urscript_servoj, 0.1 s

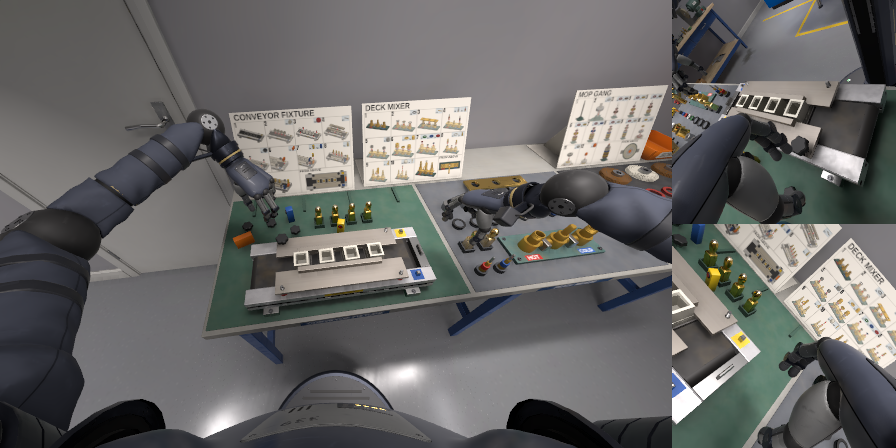R joints 86 82 -92 121 75 -50 19, 476 -309 171, 0 0 -100, 91 42 0, 68, tips 15 5 124, 23 89 125, 7 88 126, -10 40 66, -21 39 60. L joints 73 40 -67 75 112 -96 -86, 532 201 168, 0 0 -100, 52 85 0, 44, tips 15 -17 124, 24 -76 125, 6 -76 125, -10 -39 65, -22 -40 58. Torso joints 698. Base. Head 0 50. Camera 127 0 602, 64 0 -77, 0 -100 0
servoj([1.5073, 1.4288, -1.6039, 2.1189, 1.3109, -0.8695, 0.3388]) # right
rq_move(73) # right
set_thumb([0.015, 0.005, 0.124]) # right
set_index([0.023, 0.089, 0.125]) # right
set_middle([0.007, 0.088, 0.126]) # right
set_ring([-0.010, 0.040, 0.066]) # right
set_little([-0.021, 0.039, 0.060]) # right
servoj([1.2802, 0.6997, -1.1738, 1.3035, 1.9471, -1.6841, -1.4972]) # left
rq_move(138) # left
set_thumb([0.015, -0.017, 0.124]) # left
set_index([0.024, -0.076, 0.125]) # left
set_middle([0.006, -0.076, 0.125]) # left
set_ring([-0.010, -0.039, 0.065]) # left
set_little([-0.022, -0.040, 0.058]) # left
set_torso([0.698])
set_base([0.000, 0.000, 0.0000])
set_head([-0.0003, 0.8738])

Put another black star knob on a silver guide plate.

servoj([1.5057, 1.4281, -1.6052, 2.1186, 1.3081, -0.8675, 0.3401]) # right
rq_move(74) # right
set_middle([0.006, 0.089, 0.125]) # right
servoj([1.2599, 0.7340, -1.1677, 1.2246, 1.9267, -1.6169, -1.4698]) # left
rq_move(139) # left
set_thumb([0.016, -0.017, 0.124]) # left
set_index([0.024, -0.077, 0.125]) # left
set_middle([0.005, -0.077, 0.125]) # left
set_ring([-0.010, -0.040, 0.065]) # left
set_little([-0.022, -0.040, 0.059]) # left
set_torso([0.699])
set_base([0.000, 0.000, -0.0002])
